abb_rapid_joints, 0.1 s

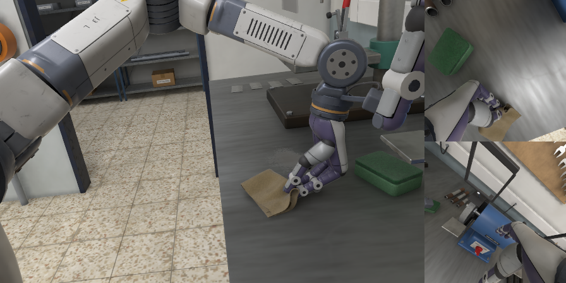R joints 118 16 -79 92 -99 99 -105, 521 16 273, 0 0 -100, 100 0 0, 96, tips 15 -12 123, 21 106 124, 4 106 125, -13 107 122, -28 104 102. L joints -54 136 35 88 127 -77 30, 478 317 21, -77 -11 -63, -62 -9 78, 0, tips 14 -37 125, 21 -50 126, 4 -52 125, -13 -51 122, -28 -53 110. Torso joints 592. Camera 356 -173 355, -1 91 -42, 99 -4 -11
T_ROB_R: MoveAbsJ [117.7,15.9,-78.8,92.2,-98.7,98.9,-105.2], vmax, fine, tool0;
T_ROB_R: g_MoveTo 96.0;
T_ROB_R: Set_thumb [14.9,-12.0,123.1];
T_ROB_R: Set_index [21.1,105.6,124.2];
T_ROB_R: Set_middle [3.9,106.3,125.3];
T_ROB_R: Set_ring [-12.6,106.7,121.6];
T_ROB_R: Set_little [-28.1,104.4,102.2];
T_ROB_L: MoveAbsJ [-53.9,136.2,34.8,87.5,126.9,-77.5,30.2], vmax, fine, tool0;
T_ROB_L: g_MoveTo 0.0;
T_ROB_L: Set_thumb [14.3,-37.4,124.9];
T_ROB_L: Set_index [21.2,-50.4,125.7];
T_ROB_L: Set_middle [4.2,-52.0,125.5];
T_ROB_L: Set_ring [-12.8,-51.4,121.6];
T_ROB_L: Set_little [-28.4,-53.3,109.8];
Set_torso [592.0];

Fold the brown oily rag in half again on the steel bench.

T_ROB_R: MoveAbsJ [117.6,15.8,-78.8,92.1,-98.7,98.8,-105.2], vmax, fine, tool0;
T_ROB_L: MoveAbsJ [-53.4,136.2,34.8,87.8,126.6,-77.4,30.5], vmax, fine, tool0;
T_ROB_L: g_MoveTo 19.7;
T_ROB_L: Set_thumb [15.4,-28.8,124.3];
T_ROB_L: Set_index [20.8,-65.3,125.3];
T_ROB_L: Set_middle [4.3,-66.0,125.9];
T_ROB_L: Set_ring [-13.2,-61.6,121.7];
T_ROB_L: Set_little [-28.4,-64.4,109.9];
